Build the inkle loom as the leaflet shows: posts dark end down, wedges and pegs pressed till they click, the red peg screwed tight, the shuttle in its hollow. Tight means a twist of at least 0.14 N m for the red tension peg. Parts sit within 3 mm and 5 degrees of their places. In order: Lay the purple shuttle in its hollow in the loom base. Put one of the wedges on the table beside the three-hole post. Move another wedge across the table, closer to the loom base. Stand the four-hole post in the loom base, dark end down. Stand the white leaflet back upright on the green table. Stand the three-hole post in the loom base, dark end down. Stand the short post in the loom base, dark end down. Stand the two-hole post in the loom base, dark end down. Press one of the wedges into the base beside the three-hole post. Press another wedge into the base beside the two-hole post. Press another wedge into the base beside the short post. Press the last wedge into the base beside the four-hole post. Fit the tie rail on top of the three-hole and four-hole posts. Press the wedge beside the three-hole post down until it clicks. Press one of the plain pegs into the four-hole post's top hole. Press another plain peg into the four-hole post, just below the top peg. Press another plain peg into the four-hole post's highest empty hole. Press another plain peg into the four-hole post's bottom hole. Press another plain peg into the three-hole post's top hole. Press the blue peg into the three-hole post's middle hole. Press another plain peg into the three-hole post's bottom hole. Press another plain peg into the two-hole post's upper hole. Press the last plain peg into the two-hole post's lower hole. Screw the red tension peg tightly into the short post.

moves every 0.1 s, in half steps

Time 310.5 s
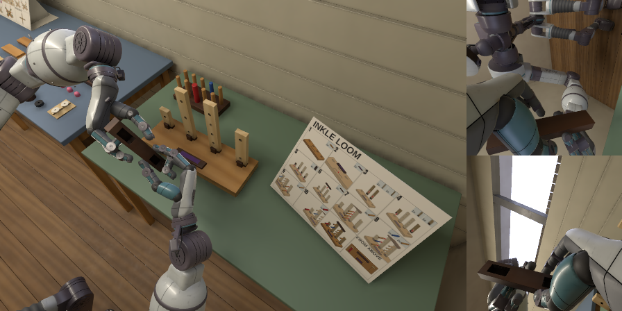C553 R446636349424465554564473572015t521533653i523581655m509556579e434741226 L438625351574543448566472570031t521477653i522407655m509446593e319632426

Lt500496500i501506500
Lt500496500i501506500
Lt500496500i501506500
Lt500496500i500505500
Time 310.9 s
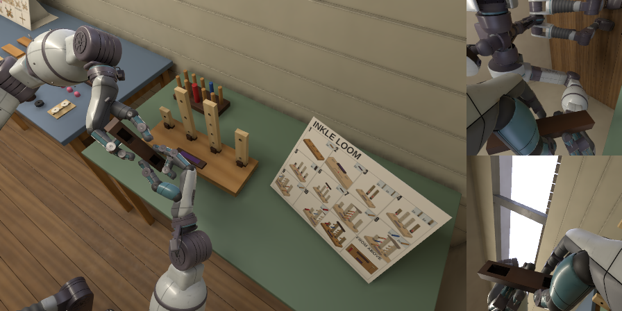C553 R446636349424465554564473572015t521533653i523581655m509556579e434741226 L438625351574543448566472570024t521473653i523413655m509446593e319632426

Lt500495500i500505500
Lt500495500i500505500
Lt500495500i501505500
Lt500499500i500501500
Lt501491498i502510498m500500498
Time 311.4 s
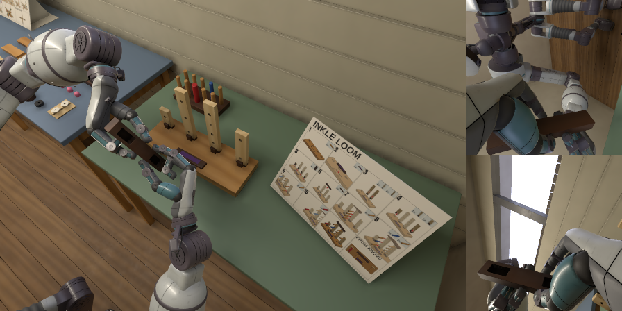C553 R446636349424465554564473572015t521533653i523581655m509556579e434741226 L438625351574543448566473570017t521469654i523417655m509446593e319632426

Lt502480495i503520494m500501496
Lt503472491i505528490
Lm500500496
Lt502471491i504528490m500500496
